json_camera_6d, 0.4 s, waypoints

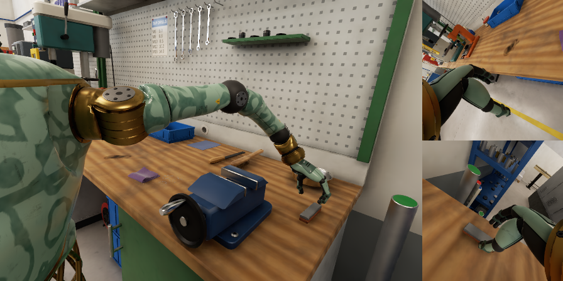R 287 156 647, 12 89 44, 71 24 -67, 44, tips 13 11 105, 18 67 105, 4 68 105. L -485 9 708, -6 96 27, 22 28 -93, 69, tips 12 1 105, 18 -80 105, 3 -80 106. Camera 1254, 6 -96 -27
{"right": {"position": [0.287, 0.156, 0.647], "rotation": [0.698, -0.390, 0.601, 0.706, 0.235, -0.668], "gripper": 0.044, "thumb": [0.013, 0.011, 0.105], "index": [0.018, 0.067, 0.105], "middle": [0.004, 0.068, 0.105]}, "left": {"position": [-0.485, 0.009, 0.708], "rotation": [0.974, 0.000, 0.228, 0.219, 0.279, -0.935], "gripper": 0.069, "thumb": [0.012, 0.001, 0.105], "index": [0.018, -0.080, 0.105], "middle": [0.003, -0.080, 0.106]}}

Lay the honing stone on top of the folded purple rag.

{"right": {"position": [0.293, 0.203, 0.658], "rotation": [0.712, -0.404, 0.575, 0.689, 0.241, -0.683], "gripper": 0.044, "thumb": [0.013, 0.011, 0.105], "index": [0.018, 0.067, 0.105], "middle": [0.004, 0.067, 0.105]}, "left": {"position": [-0.484, 0.009, 0.708], "rotation": [0.973, 0.001, 0.229, 0.219, 0.279, -0.935], "gripper": 0.068, "thumb": [0.012, 0.001, 0.105], "index": [0.018, -0.081, 0.105], "middle": [0.003, -0.080, 0.106]}}
